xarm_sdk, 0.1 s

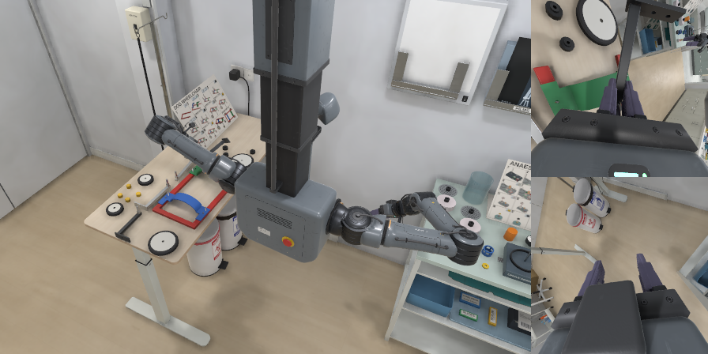R 413 -252 936, 18 61 -77, 65 -66 -37, 60. L 300 603 1030, 31 -68 -66, -40 -73 56, 15. Base. Camera -884 -430 2228, 65 38 -66, 50 -87 -1
right.set_servo_cartesian([413.2, -252.2, 935.5, -154.0, -31.4, 30.4])
right.set_gripper_position(542)
left.set_servo_cartesian([299.9, 602.9, 1029.8, 139.7, -29.7, -5.8])
left.set_gripper_position(137)
base.move(0.0, 0.0, 0.0)

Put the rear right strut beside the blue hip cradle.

right.set_servo_cartesian([404.0, -193.9, 958.6, -144.1, -41.3, 29.5])
right.set_gripper_position(479)
left.set_servo_cartesian([318.6, 542.0, 1041.8, 132.7, -32.1, -6.7])
left.set_gripper_position(4)
base.move(-0.1, 0.0, 0.0)
